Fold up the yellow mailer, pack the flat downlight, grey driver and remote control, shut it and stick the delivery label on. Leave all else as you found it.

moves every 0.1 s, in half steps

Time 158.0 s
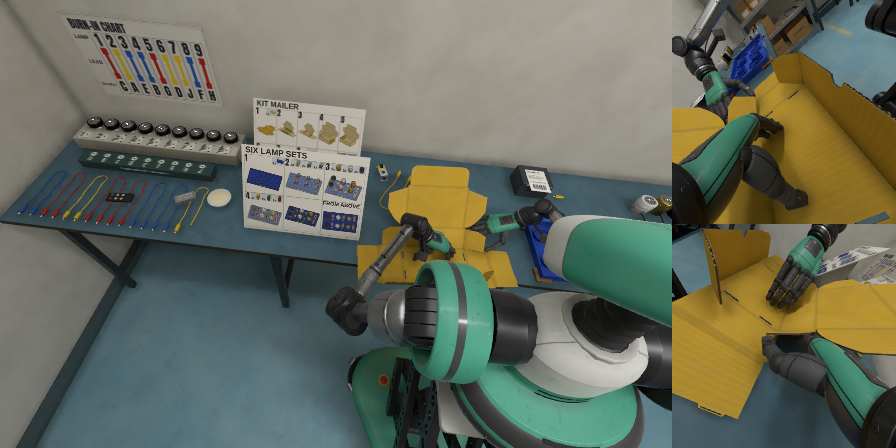C554 R647736404495600501400495506059t573571589i523636605m504653602r482647595l460623585e691675326 L592733383503600502400503501096t517510622i521394624m504390625r488393622l472395602e516691321

L497526504t494497500m494505501
Rm501500500 Lm494506501
Lm495506502
Lm495507502
hold
Lm496508503
Lt494496500
Rm500501500 Lm496509503
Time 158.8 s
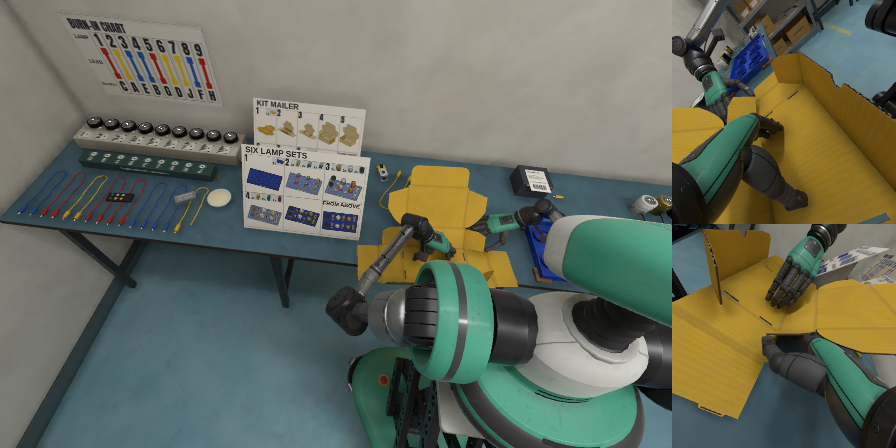C554 R647736404495600501400495506059t573571589i523636605m505653602r482647595l460623585e691675326 L593733383502600502400502501096t516511622i521394624m503391625r488393622l472395602e516691321

Ri504508491
Ri503507491m501500500 Lm496510503
Lm497510503
Lt493496501m497511503
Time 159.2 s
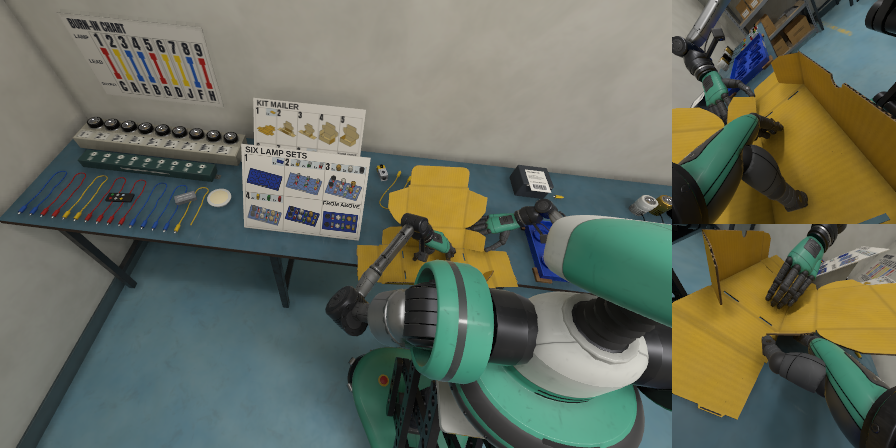C554 R647736404495600501400495506059t573571589i523636605m505653603r482647595l460623585e691675326 L593733383503600502400503501096t516511622i521394624m503391625r488393622l472395602e516691321

hold
Rm500501499 Lm497512503
Lt494495500
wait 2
Lm497512503
hold
Lm498513503
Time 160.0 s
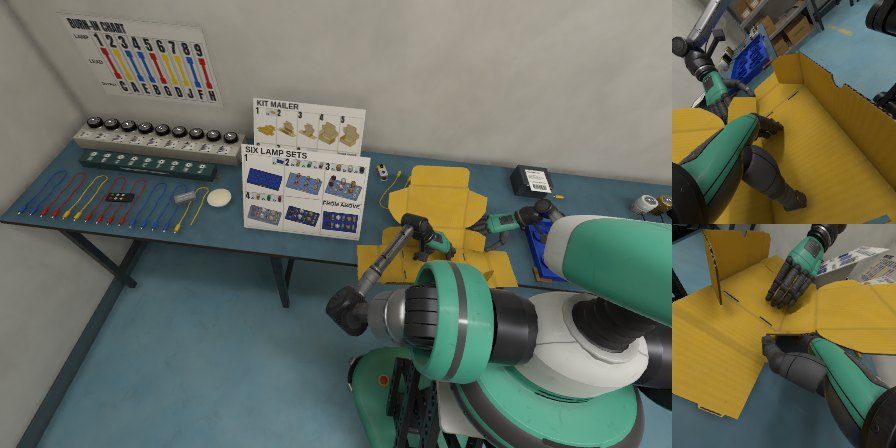C554 R647736404495600501400495506059t573571589i523636605m505654602r482647595l460623585e691675326 L593733383503600502400503501096t514512622i521394624m504392625r488393622l472395602e516691321

Lt496496501
hold
Lm497514502
hold
hold
Lt496495501
Lm498514503
Lt497495501
hold
hold
hold
Lm497515503
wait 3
Lt498496501
hold
Lm497516503
hold
hold
R495494507
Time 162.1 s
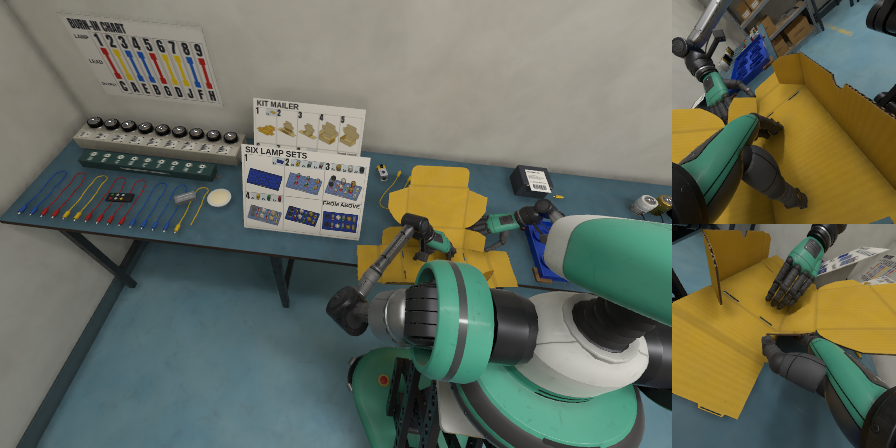C554 R647736404495600501400495506059t573571589i523636605m505654602r482647595l460623585e691675326 L593733383503600502400503501096t515512622i521394624m504393625r488393622l472395602e516691321

R489492511499494506500 Lm497516502
R484492516499492508500 L490526503503498508500
R482492516499492508500 L490526501509498507500m498515502
R481486508 L492524499511498507500
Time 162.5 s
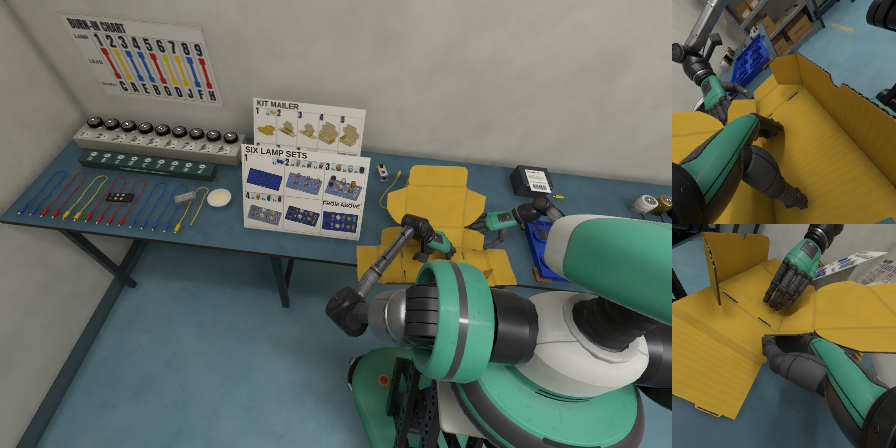C554 R646735407493600500400493503058t573571589i523635606m505653602r482647595l460623585e688674330 L593733383503600506400503501096t515513622i521394624m502395625r488393622l472395602e515691320

R480482499 L492524499513498506500
R479482493 L492524497513498506500m501512503
R478482489i504510489 L494524497513498506500m501510503
R480484486 L494524497511500505500
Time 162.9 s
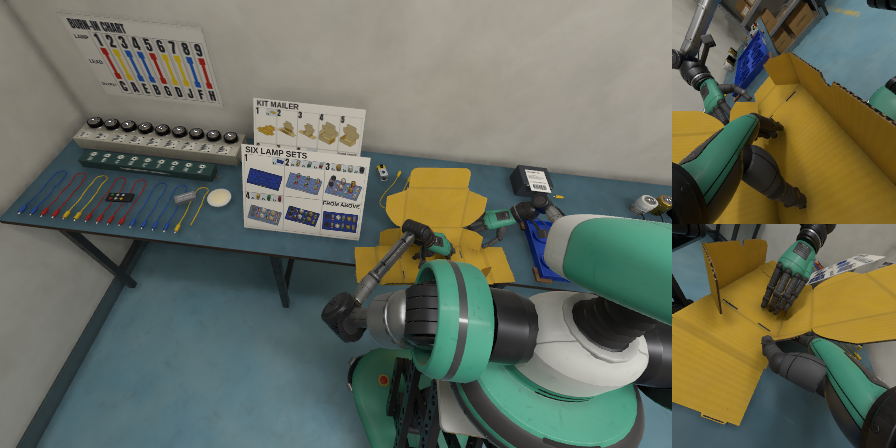C554 R643733406493600500400493503057t573571589i521633608m505654602r482647595l460623585e688674329 L593733383503598517400503500096t513511623i521394624m502400626r488393622l472395602e513691316

R482488484 L494524497511500507500t500496500m501505502
R482490482 L494524499t501496501m502502502
R486494482e513502488 L494524501501500506500m502501502
R488498483 Lt501497501m502499501
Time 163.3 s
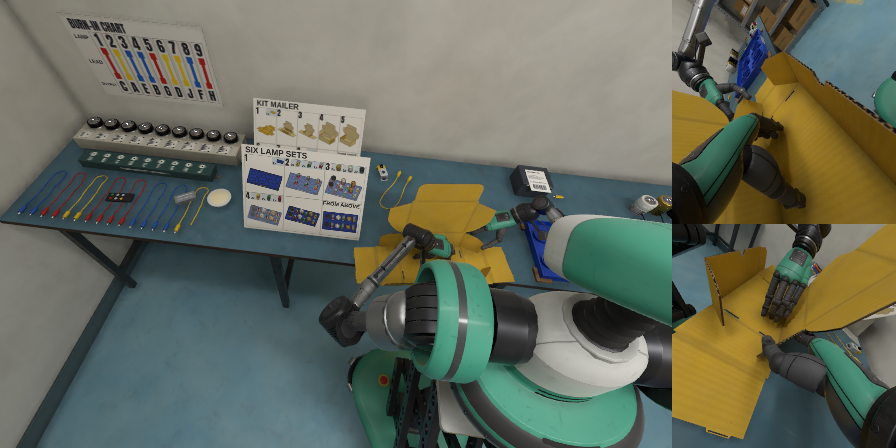C554 R641731403492600500400492503059t573571589i521637604m505654602r482647595l460623585e691675327 L593733383503597523400502501096t513511622i521394624m502401626r488393622l472395602e512691314

R492500485 Lt502497501m502498501
R490502485 Lt503497501m503496501
R490500487 L494524499m503495501
R485502492 Lm503493500
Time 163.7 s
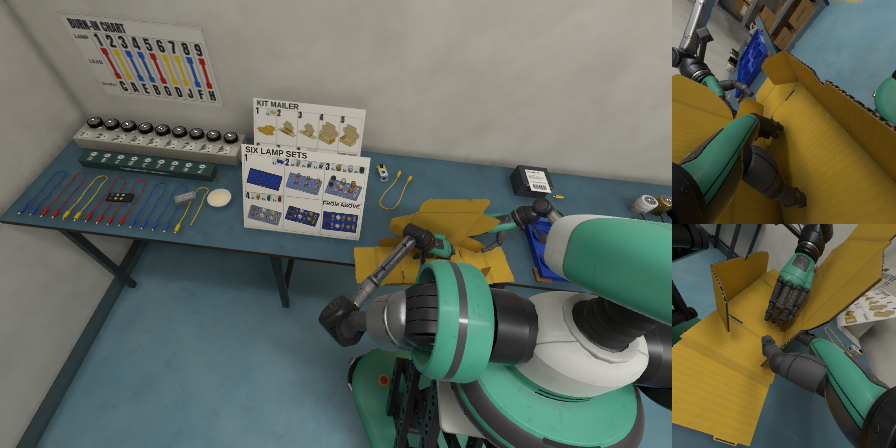C554 R640730400491600500400491503060t573571589i521639603m505654602r482647595l460623585e692676325 L593733383502597524400502500096t514510623i521394624m503401626r488393622l472395602e512691314

R480504499 L496524499497500504500t503498500m503492500
R474506501 L496524499m503491500
R472506503 Lt504499500m503491500
R472506501 Lt504498501m502490499
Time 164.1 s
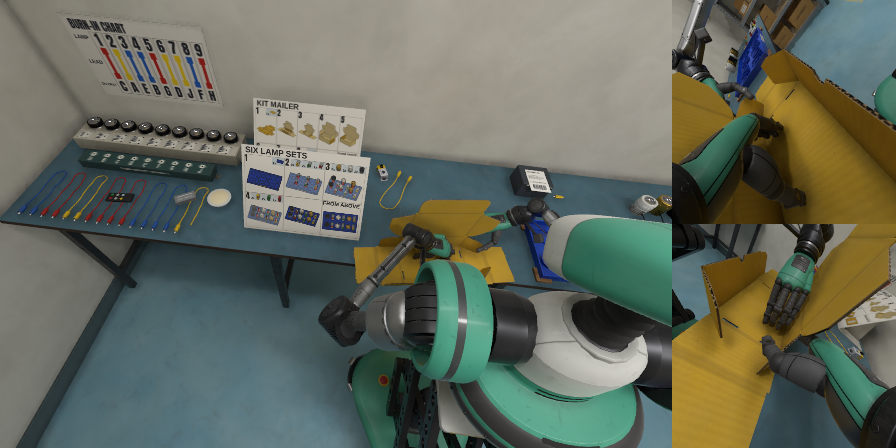C554 R636731401491600500400491503061t573571589i522640601m505654602r482647595l460623585e690676326 L592733384502597524400502500096t514509623i521394624m504399626r488393622l472395602e512691314

R470506500 Lt504499501m502489499
R468504500 Lm502488499
R470504500 Li501500500
R480504499 Lt505498500
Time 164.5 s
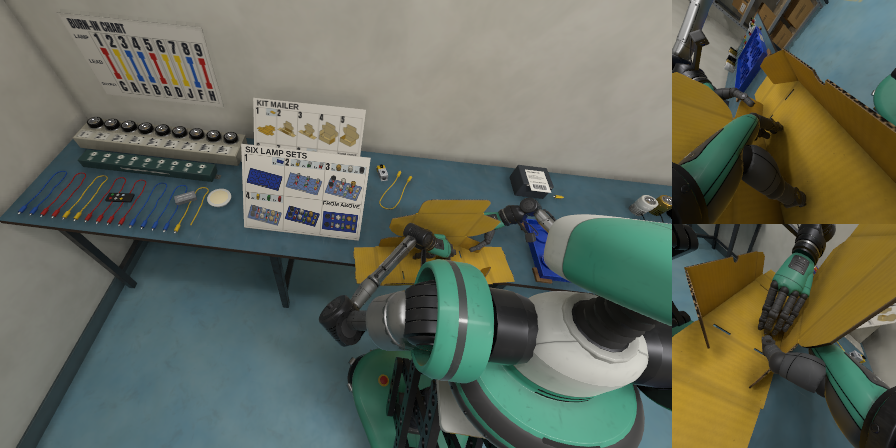C554 R629731401491600500400491502061t573571589i524641601m505654602r482647595l460623585e687677327 L593733383501597524400501500096t514510623i520394624m505389625r488393622l472395602e512691314

R490502497
R496502499 Lt506498501m501499500
Lm501500500
Lm501501500
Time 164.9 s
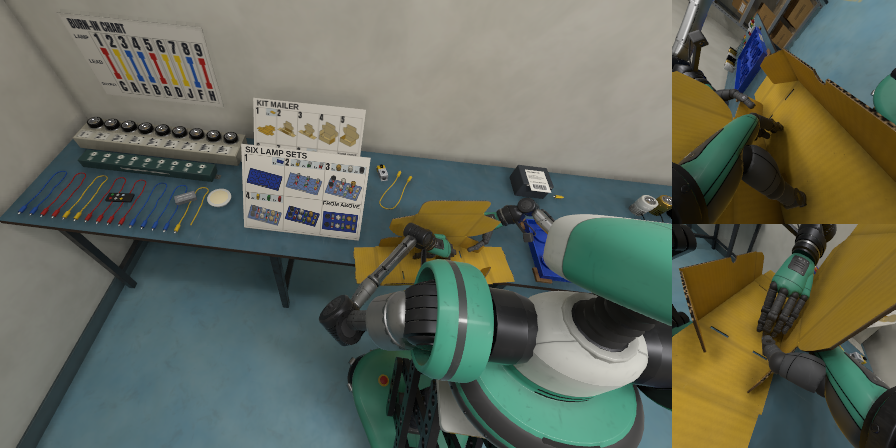C554 R628731401491600499400491502061t573571589i524641601m505654602r482647595l460623585e687677328 L593733384501597524400501500096t514510623i521395624m505389625r488393622l472395602e512691314

Lt506498501m500502500
Lt506498500m500503500
Lt507498500
Li502499500m500504501
Lm500504501
Lm500505501
Lm500506501
Lt507499501
Li502500500m500506501
hold
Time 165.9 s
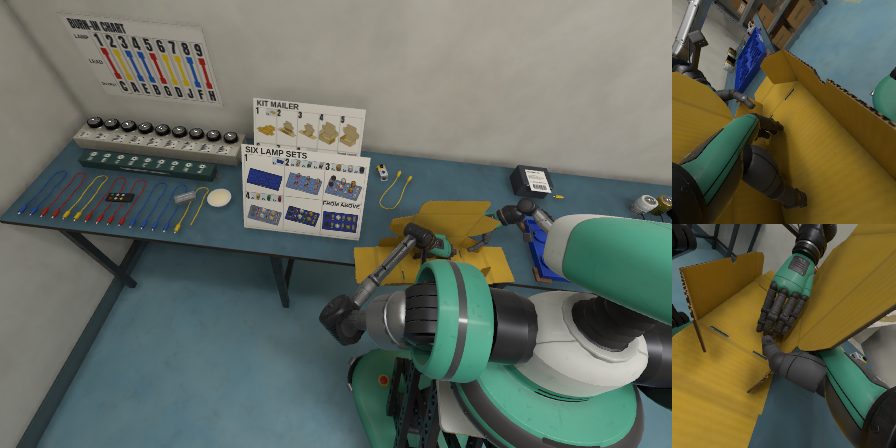C554 R628731401490600500400491502061t573571589i524641600m505654602r482647595l460623585e687677328 L593733384501597523400501501096t515511622i521394624m504392625r488393622l472395602e512691315

Lt508498500m500505501
hold
hold
Li502500500
Lt507498500
Lt506498501m500505502
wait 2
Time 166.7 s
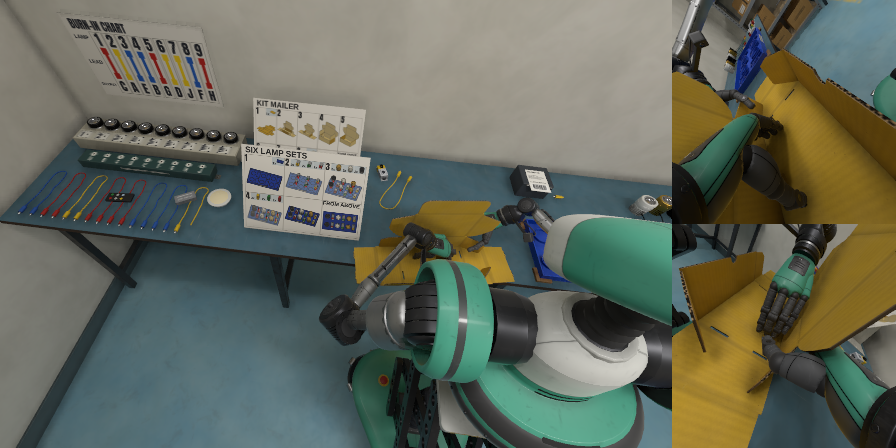C554 R628731401491600500400491502061t573571589i524641600m505654602r482647595l460623585e687677328 L593733384501597524400501501096t515511622i521394624m504394625r488393622l472395602e512691314

Li502501500
Lt506497500
hold
Lt505497500
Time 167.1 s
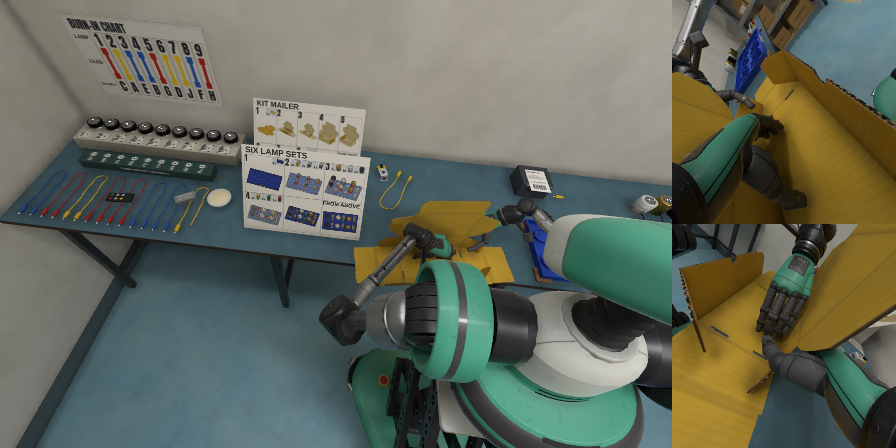C554 R628731401491600499400491502061t573571589i524641600m505654602r482647595l460623585e687677328 L593733384502597524400501501096t515511622i522394623m504394625r488393622l472395602e512691314

Li501503501m500504501
Li501505502
Lt504498501i500506502
Li500508502
Li500509503
Lt505497501i500510503
Li500511503m501503501
Li500512503
hold
Li500513503
Lm502502500
hold
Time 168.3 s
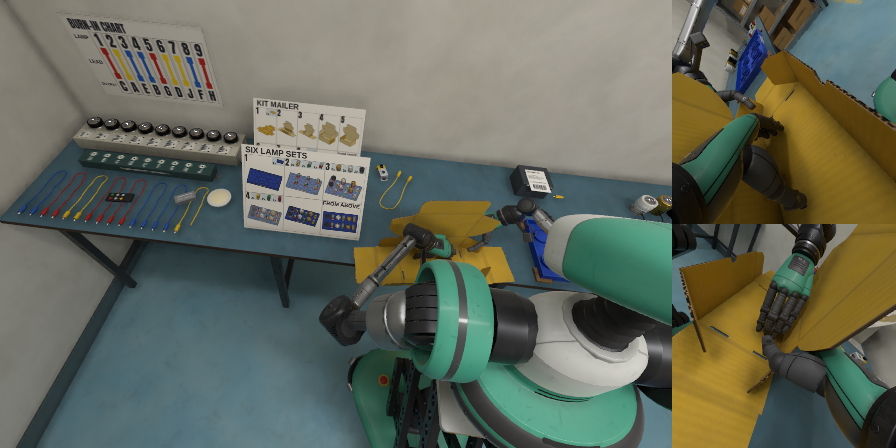C554 R628731401491600499400491502062t573571589i524641600m505654602r482647595l460623585e687677328 L593733383502597523400502501096t514512622i521396624m504395626r488393622l472395602e512691314

Li500513503
Lm501501500
hold
Lm501500500
hold
hold
Lm501499501
hold
hold
Lm500499500
Lm500498500
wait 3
Lm500497500
Lm500497499
hold
hold
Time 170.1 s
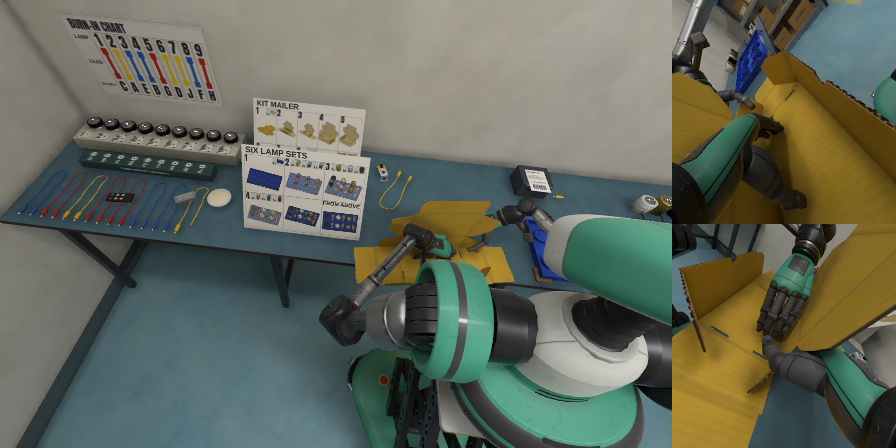C554 R628731401491600499400491502062t573571589i524641600m505654602r482647595l460623585e687677328 L593733383502597523400502501096t514511622i521396625m504393625r488393622l472395602e512691314

Lm500501500
hold
hold
hold
hold
hold
hold
hold
Li501512503
hold
hold
hold
hold
hold
Li502512503
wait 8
Ri502502497
hold
hold
hold
R503502494 L498524496499502504500
R509502491502502498500 L501524496
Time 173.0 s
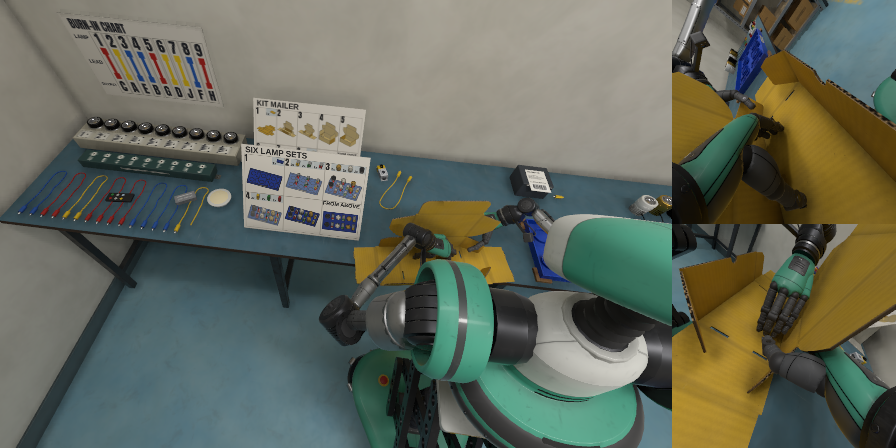C554 R628731401491600500400491502061t573571589i524641600m505654602r482647595l460623585e687677327 L593733383502597523400502501096t514512622i521396625m504393625r488393622l472395602e512691314

R513502488502504498500 L505524495499504504500
R515502488500504500500 L507524495499506504500
R517504488500504502500 L507524495
R519504490500504500500 L508524497497504506500i501511502
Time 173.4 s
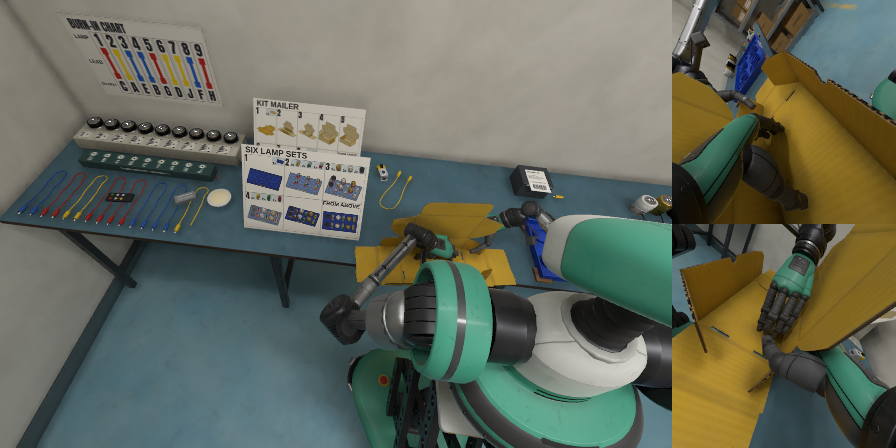C554 R630731399491600500401491506062t573571589i524641600m505654602r482647595l460623585e690678324 L594733383503597523400503504096t515513622i521398625m504393625r488393622l472395602e513691315

R519504490500504500500 L508524497499504506500
R517504490 L508526497499504506500i501510502
R515506490502502500500 L508526497499504506500
R517506492502504500500 L508526497499504506500i500508502
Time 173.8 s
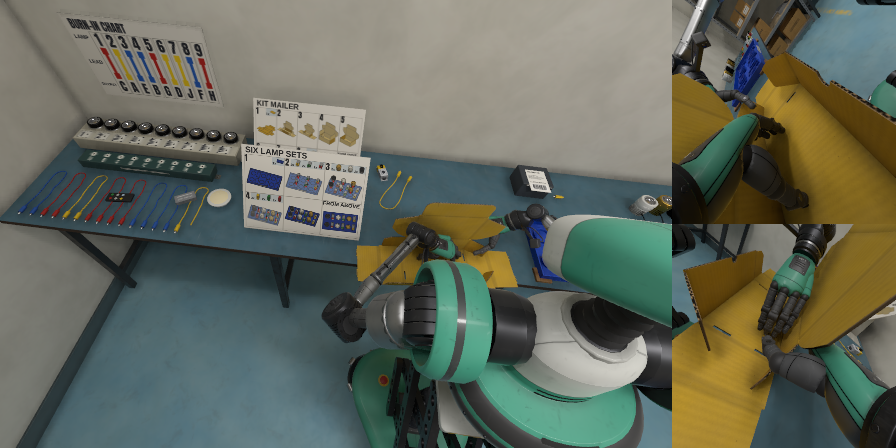C554 R633731397491600500401491510062t573571589i524642599m505654602r482647595l460623585e693678321 L597733382505597523400503508096t517512622i521401626m504393625r488393622l472395602e514691316

R517506490500504500500 L508526497499504506500
R517506488500502500500 L508526497499504506500
R517504490500502500500 L508526499499504506500t501496501i501506501
R515504490502504502500 L508526499501504506500i501505501
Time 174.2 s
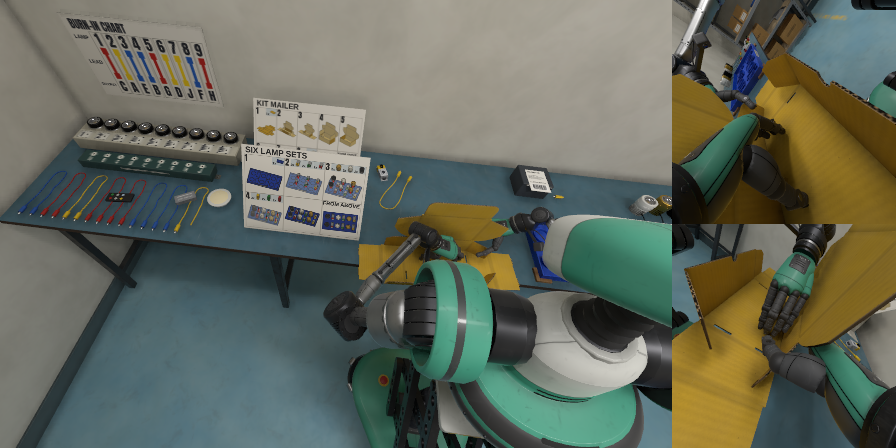C554 R636731395492600500401492513062t573571589i524642599m505654602r482647595l460623585e696678319 L598733382506597522401503512096t517512622i521402626m504393625r488393622l472395602e515691318

L504526500
L500526500499500508500
R504504498 L500526500i501503500
hold
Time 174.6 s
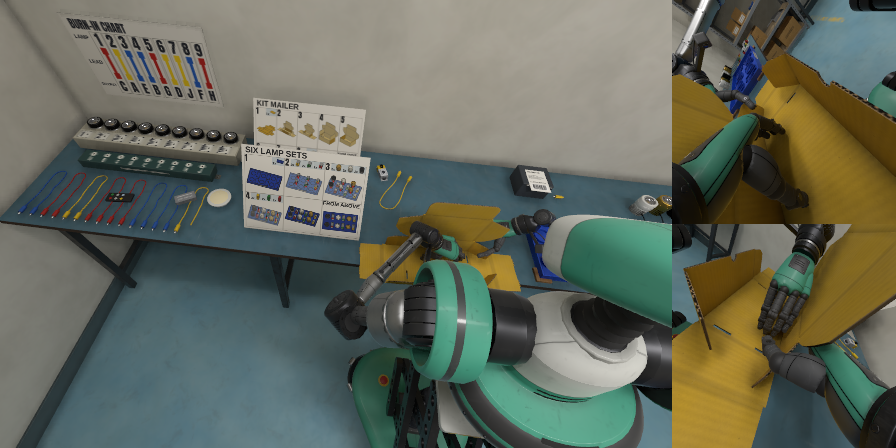C554 R637731395491600501402491516062t573571589i524642599m505654602r482647595l460623585e697678317 L599733382506597522401503513096t517512622i521402626m504393625r488393622l472395602e515692318

hold
Li501504501
Li501506502
Lt500497500
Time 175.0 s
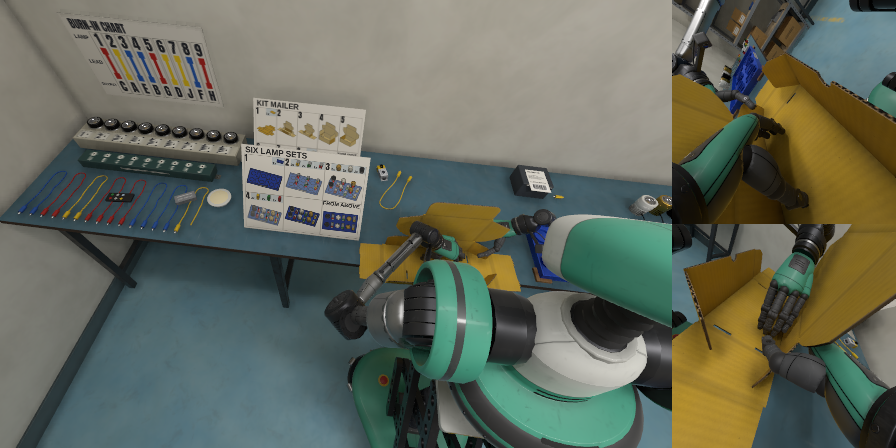C554 R637731395491600501402491516062t573571589i524642599m505654602r482647595l460623585e697678317 L599733381506597522401503514096t517512622i520403626m504393625r488393622l472395602e516692318

Li501504501
hold
Lt500497501i502503500
hold
Li502503501
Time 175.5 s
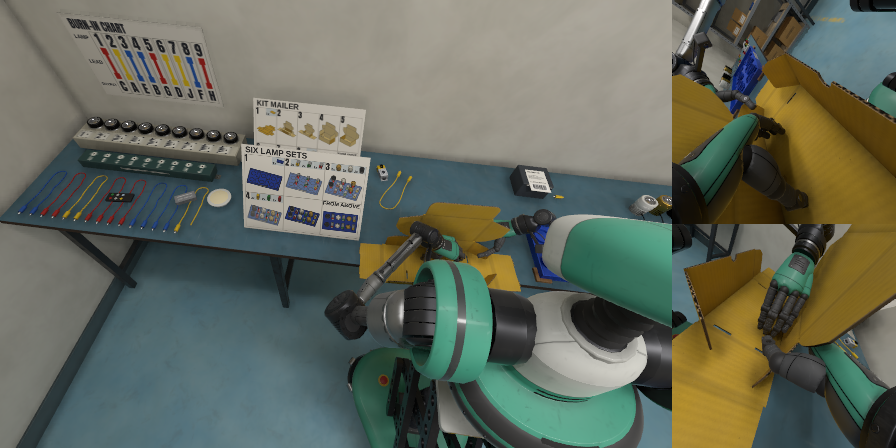C554 R637731395491600501402491516062t573571589i524642599m505654602r482647595l460623585e697678317 L600733381506597522401503513096t516512622i521403626m504393625r488393622l472395602e516692318

hold
Li502504501
Li502503500
Li502502500
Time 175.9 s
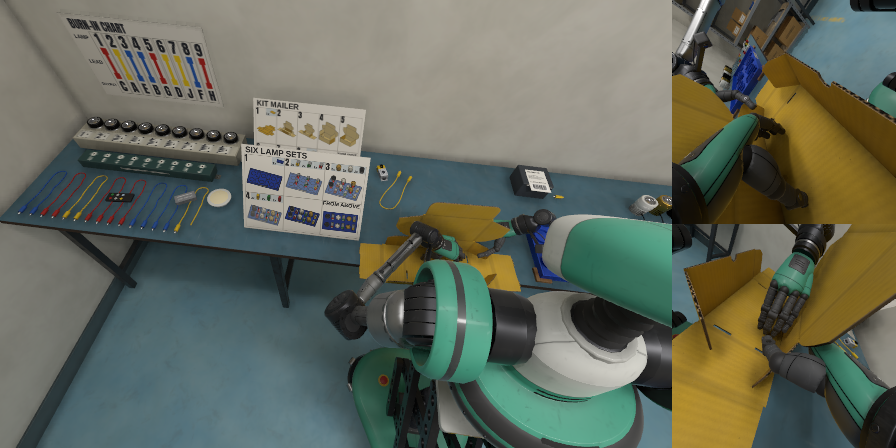C554 R637731395491600501402491516062t573571589i524642599m505654602r482647595l460623585e697678317 L600733382506597522401503513096t516511622i521403626m504393625r488393622l472395602e516692318

hold
Li501504501
Li501505501
hold
Lt500497500i502506501
Li502506502
Li502507502
Li501506501
R504504498500498500500 Lt500497501i501505501
Li502504501
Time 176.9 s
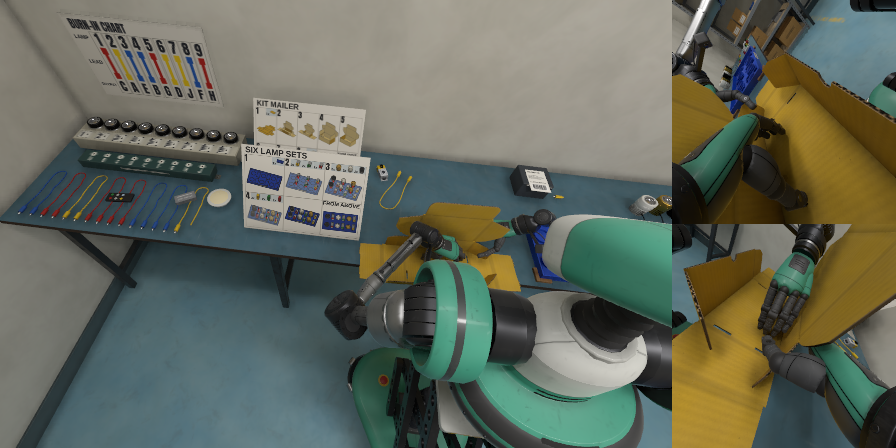C554 R637731395491600501402491516062t573571589i524642599m505654602r482647595l460623585e697678317 L600733381506597522401503513096t516511622i521403626m504393625r488393622l472395602e516692318

Lt500497501
hold
Li502503500
hold
Li502502500
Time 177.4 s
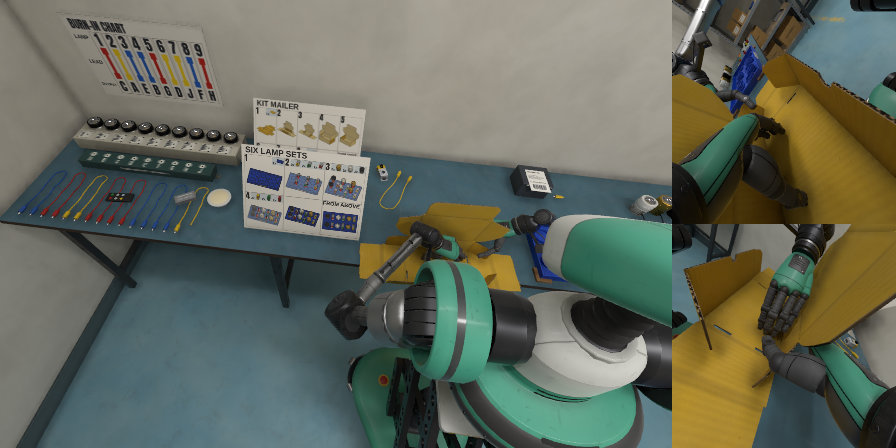C554 R637731395491600501402491516062t573571589i524642599m505654602r482647595l460623585e697678317 L600733381506597522401503513096t516510622i521403626m504393625r488393622l472395602e516692318

Li502504501
Li501505501
hold
R514504500500496498500
R535504504500492496500 Li502506502
R553502505501490494500 Lt500497500
R560502509501492492500 Li502505501
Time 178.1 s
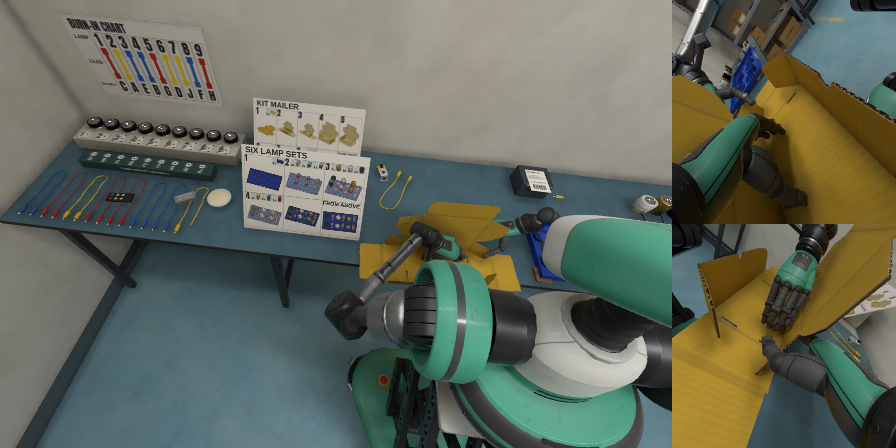C554 R643731395494600500401494512062t573571589i525642599m505654602r482647595l460623585e698677318 L600733381506597522401503513096t516511622i521403627m504393625r488393622l472395602e516692318

R560502509499494494500
R557502507 Li502503500
R557502503e518484498
R555504501 Li502504501
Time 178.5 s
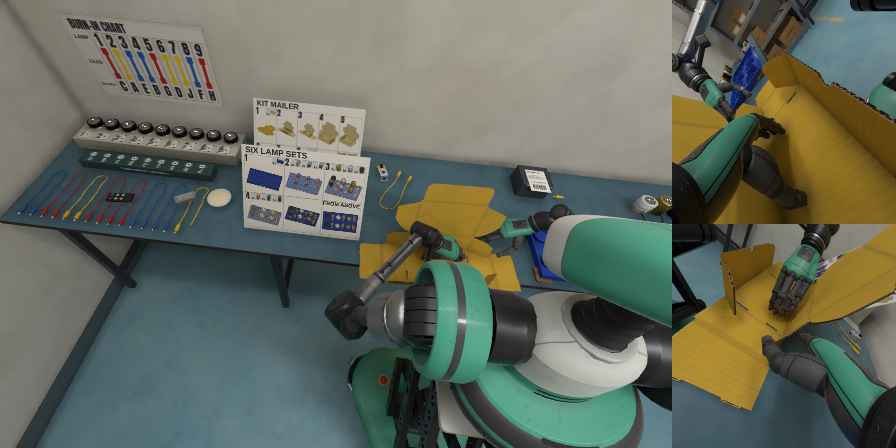C554 R655731396497600500401497510062t573571589i524641600m505654602r482647595l460623585e701674317 L600733381506597522401503513096t516510622i521403626m504393625r488393622l472395602e516692318

R547506492 Li502505502
R533510472 Li502506502
R516508464 Li502504501
R501500478 Li502503500
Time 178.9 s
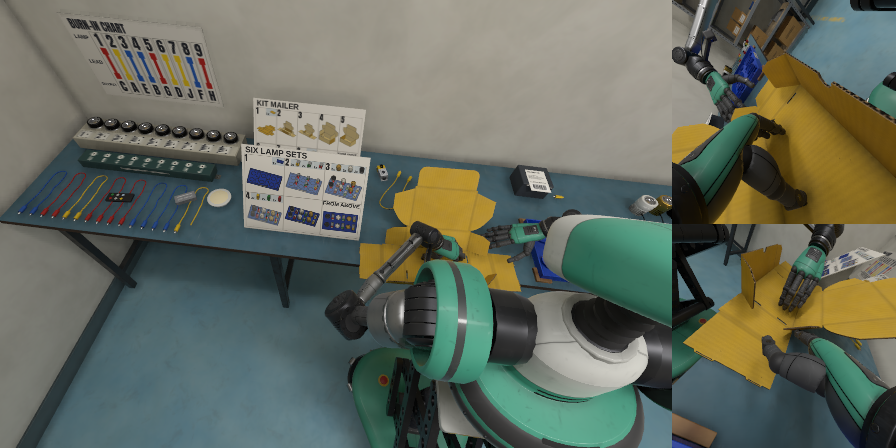C554 R662732391497600500401497510062t573571589i525641600m505654602r482647595l460623585e706673312 L600733381506597522401503513096t516510622i521404627m504393625r488393622l472395602e516691318

R493494493 Li502502500
R488494500 Li502501500
R488494501
R486492502
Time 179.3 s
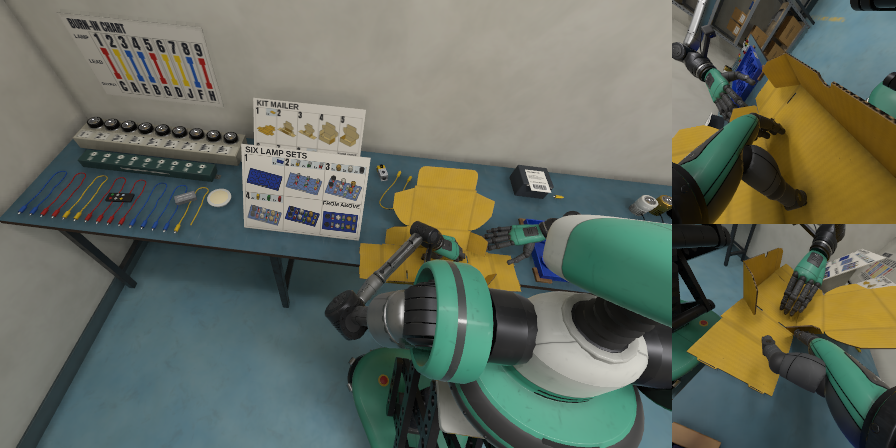C554 R660730389497600500401497510062t573571589i526641600m505654602r482647595l460623585e706673311 L600733381506597522401503513096t515509622i521403626m504393625r488393622l472395602e516691318

R486492500
R486494500
R486494502
R482494504
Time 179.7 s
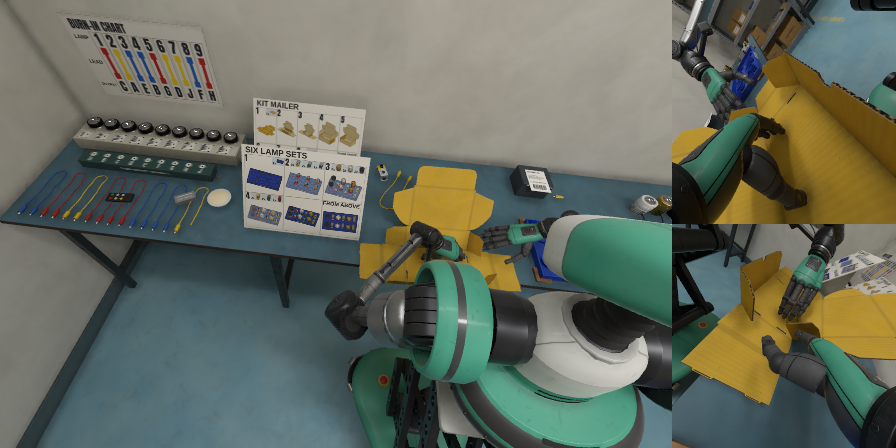C554 R657729389497600500401497510061t573571589i526642600m505652604r482647595l460623585e706673311 L600733381506597522401503513096t515509622i521403626m504393625r488393622l472395602e516691318

R482496504
R482498502
R484498500
R488498498
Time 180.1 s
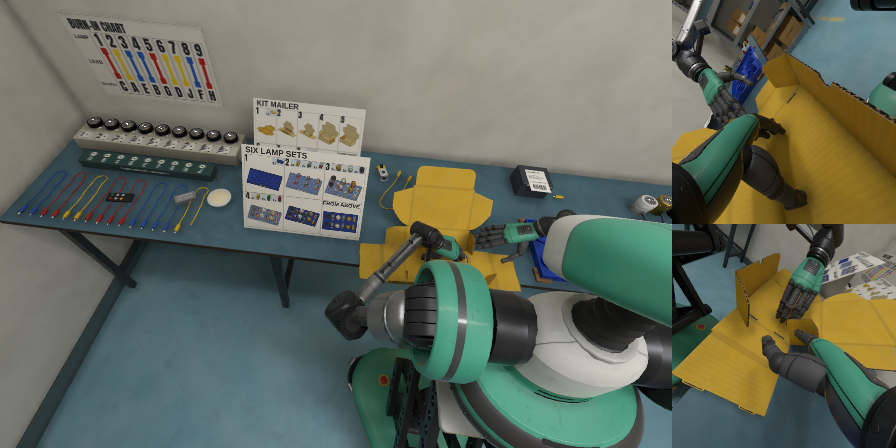C554 R654728389497600500401497510061t573571589i526642599m505652604r482647595l460623585e705673312 L600733381506597522401503513096t515509622i521403626m504393625r488393622l472395602e516691318

R493500495i500502497
R497502494
R498500496
Lt501499500
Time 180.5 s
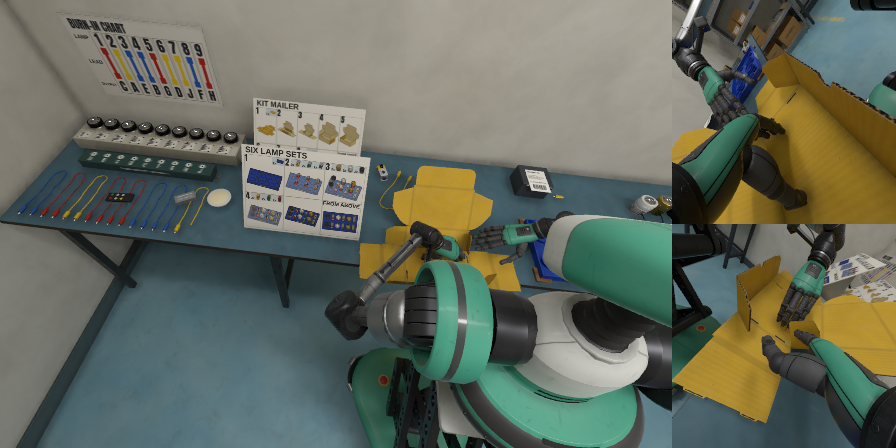C554 R652727387497600500401497510061t573571589i526641600m505653603r482647595l460623585e706673311 L600733381506597522401503513096t515509622i521403626m504393625r488393622l472395602e516691318

R516504498
R549508492 Lt501499501i502503501
R577508484
R591506483
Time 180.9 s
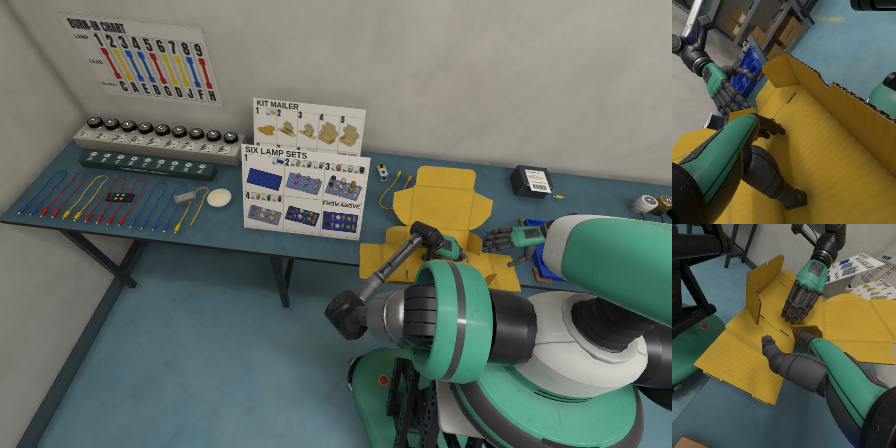C554 R661728385497600500401497509061t573571589i526641600m505654602r482647595l460623585e709672307 L600733381506597522401503513096t516510622i521403627m504393625r488393622l472395602e516691318

R575504487 Li502502500
R540504495 Li502501500
hold
hold
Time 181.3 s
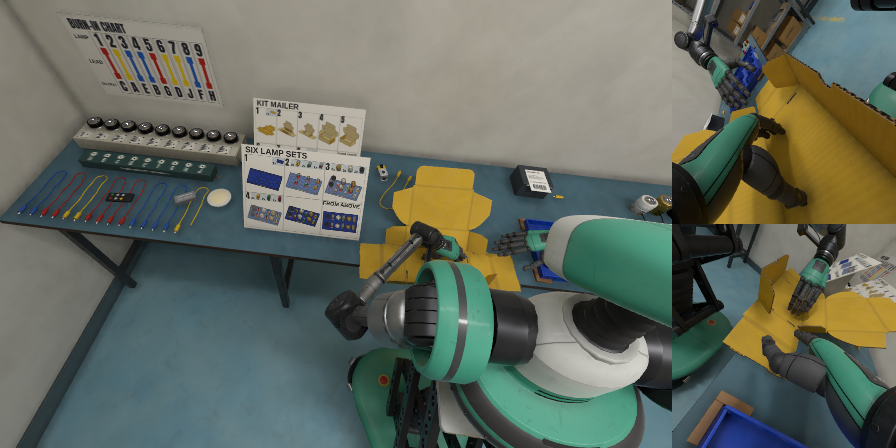C554 R671729383496600500401496509061t573571589i526641600m505654602r482647595l460623585e712670304 L600733381506597522401503513096t515510623i521403626m504393625r488393622l472395602e516691318

Li502502501
Lt502499500
Li502501500
R500504504
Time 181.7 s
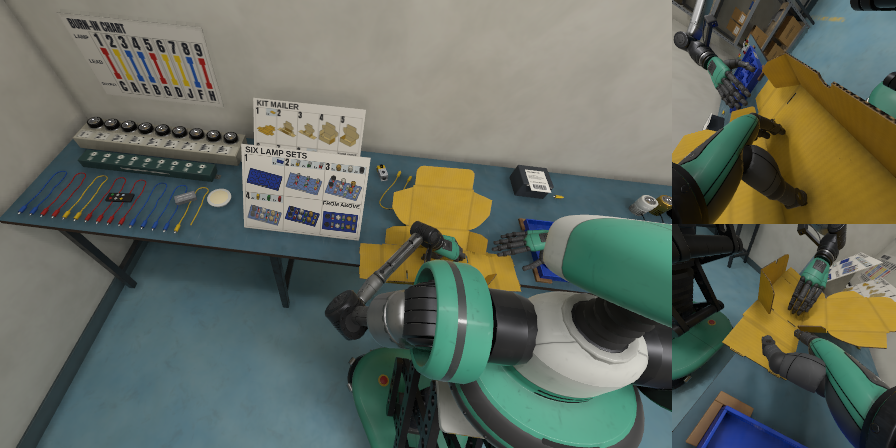C554 R671729383497600500400497509061t573571589i526641600m505654602r482647595l460623585e712670304 L600733381506597522401503513096t516510622i521403627m504393625r488393622l472395602e516691318

R501504506
hold
Li502503501
hold
Lt502499500
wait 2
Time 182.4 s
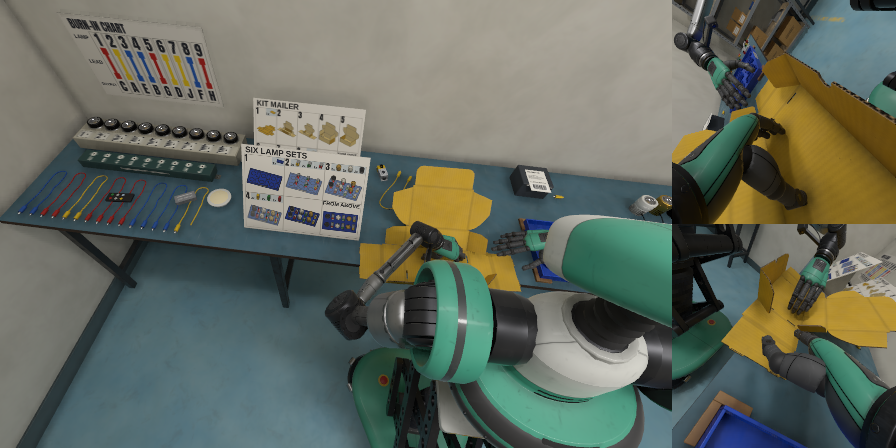C554 R671729383497600500400497509061t573571589i526641600m505654602r482647595l460623585e712670304 L600733382506597522401503513096t516510622i521403626m504393625r488393622l472395602e516691318

hold
hold
Lt503499500
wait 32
R511500478500506498500 L498522498
R522500453500514496500 L498516498
R529498440500518496500e544460434 L498512498
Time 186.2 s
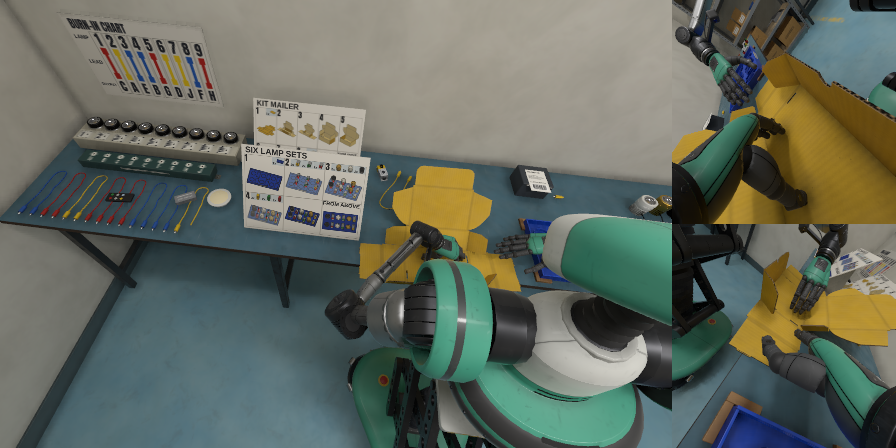C554 R673729379498600500401498514062t573571589i526641600m505654602r482647595l460623585e715668299 L600733382506597522401503513096t516509622i521403626m504393625r488393622l472395602e516691318

R524496438499518496500 L498508498501500506500i501504501
R512500438500520498500 L498502498
R500504437500524498500 L498498500t499501501
R492506435498526500500 L498494500t497503501
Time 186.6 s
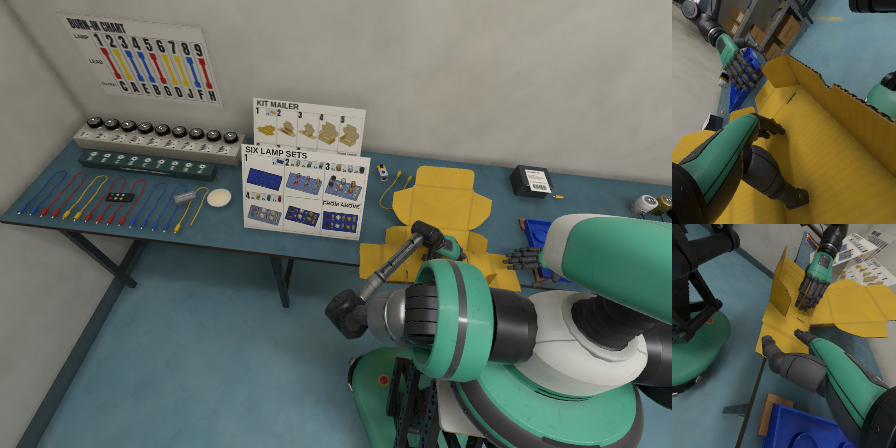C554 R676729367500600500404500527062t573571589i526642600m505654602r482647595l460623585e723656285 L600733381505597522401502513096t518509622i521403627m504393625r488393622l472395602e515691318

R486506435498526500500 L500492500i501502500
R484506436500528500500 L504492499498498502500i500496499
R486506435500528500500 L508496499494498503500i500490498
R486506435500526500500 L510500499494498501500i499490498
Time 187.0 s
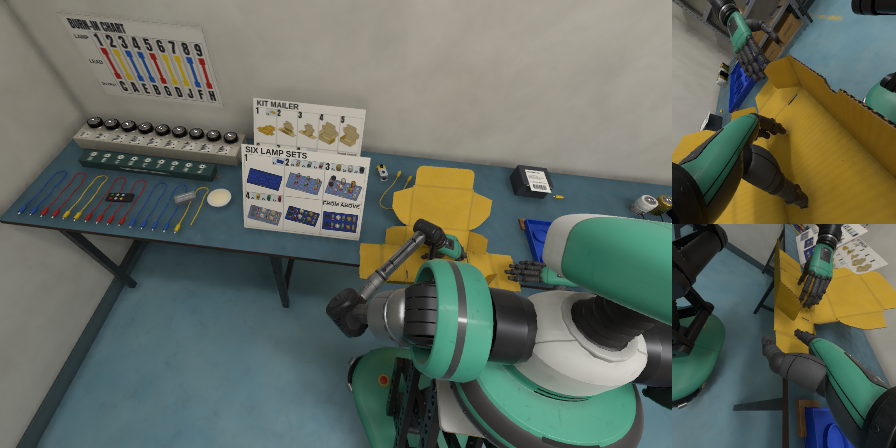C554 R673730352501600500412501548062t573571589i526642600m505654602r482647595l460623585e728639279 L600731381503598520401500513096t516512623i522400626m504393625r488393622l472395602e516691320

R486506437500526500500 L510500497496498501500i499494498
R487506443500524502500 L508500497496498500500
R488506451500520502500 L508498499496498500500
R489506457500516500500 L506500499496498500500
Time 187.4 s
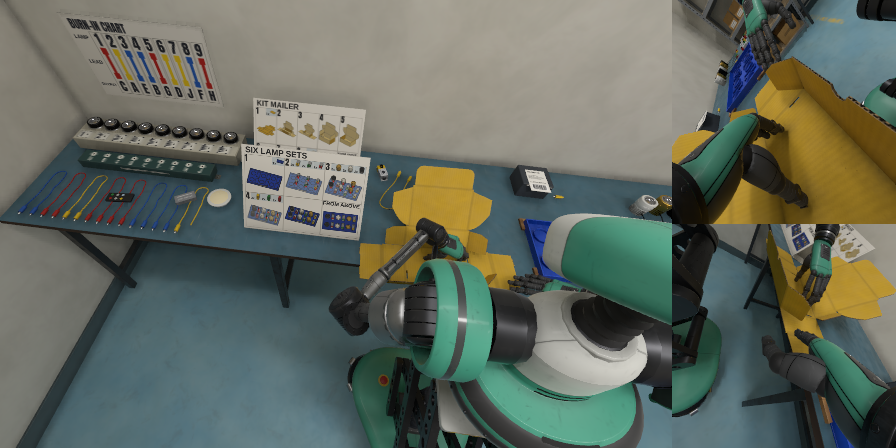C554 R670731340501600500422501563062t573571589i526642599m505654602r482647595l460623585e729624280 L602731381502598517401500511096t515512623i521398625m504393625r488393622l472395602e518692321

R487508461498518500500 L506500499
R486512468498520500500 L506500499498498500500
R482514470500520500500 L506500497496498500500
R480520468500522500500 L506500497496498501500
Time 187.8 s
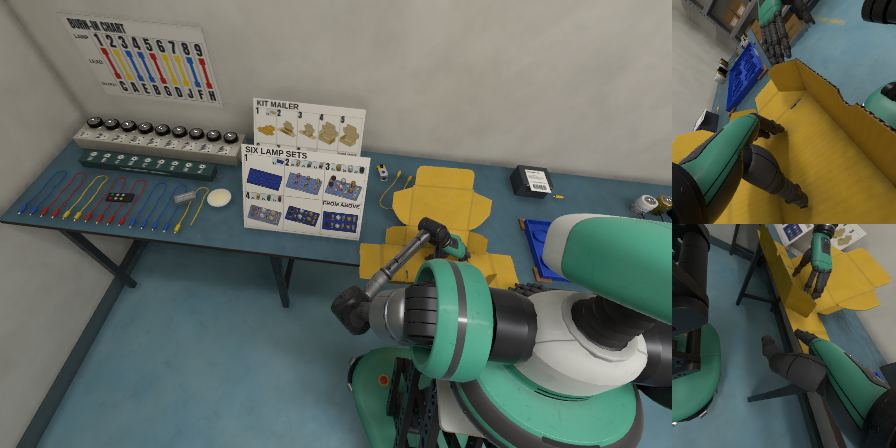C554 R667733332500600499431501573062t573571589i526642599m505654602r482647595l460623585e728625276 L603731380502599515400500510096t515512623i521398626m504393625r488393622l472395602e519692321

R474528467500526500500 L508500497496498500500
R474536473500526500500 L510500497496498501500
R477540481500522500500 L510502499494498501500
R487548492500514500500 L510504499
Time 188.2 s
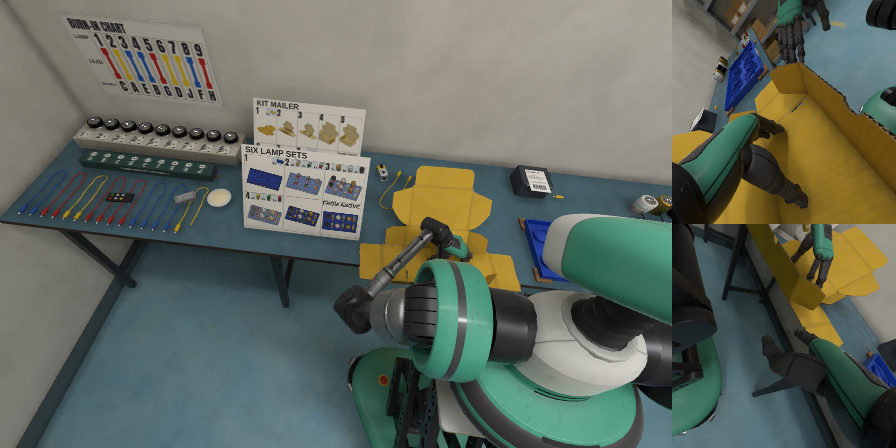C554 R662740327500600499445501584062t573571589i526642599m505654602r482647595l460623585e728633276 L605732380501599512400500508096t515512623i521398626m504393625r488393622l472395602e521693322

R497556504 L508504499496498500500
R503550524500502500500 L504506500
R506532548 L500510500
R506514548 L500510500
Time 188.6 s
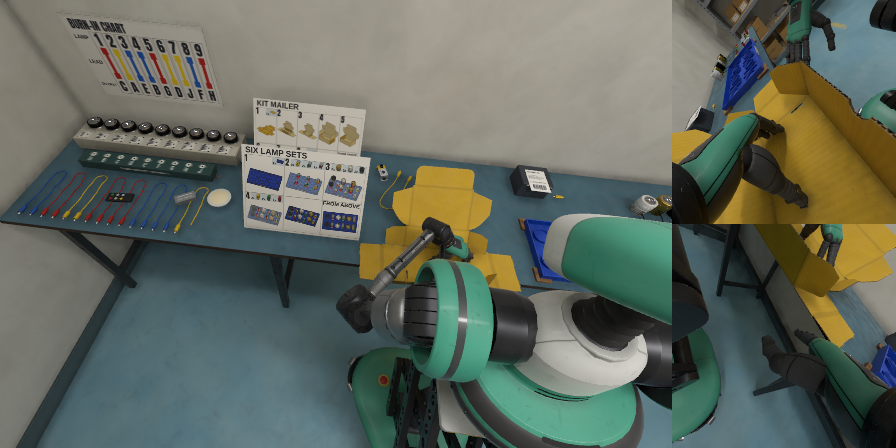C554 R662750331500600499448501585062t573571589i526642599m505654602r482647595l460623585e727643279 L606733380500599510400500507096t515512623i521398626m504393625r488393622l472395602e522693322

Li501495499
Li501495498
R500498500 Li501495498m499500501
hold
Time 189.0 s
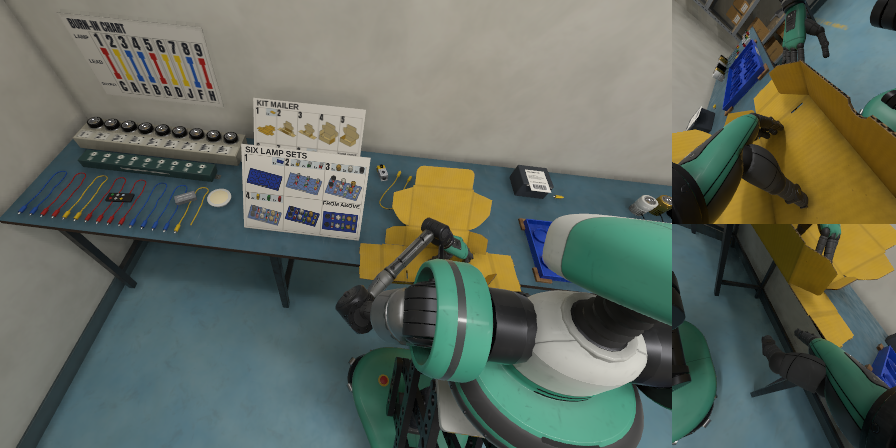C554 R663751334500600499448501585062t573571589i526642599m505654602r482647595l460623585e727644280 L606733380501599510400501507096t515512623i521394624m504394625r488393622l472395602e522693322

L498508500i499500500
L498514500
L498518500i500501501
L498520500
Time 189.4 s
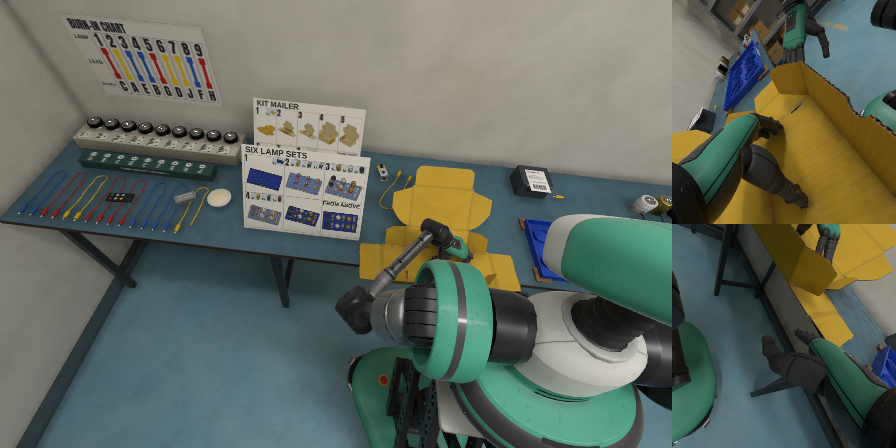C554 R663751334500600499448501585062t573571589i526642599m505654602r482647595l460623585e727644280 L606733380503599511400502508096t515512623i521393624m504394625r488393622l472395602e522693322

L498522500
L498524500
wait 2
L496524500
Lm499498501
L496526500
Lt500498501
Lm499498502
Lm499497502
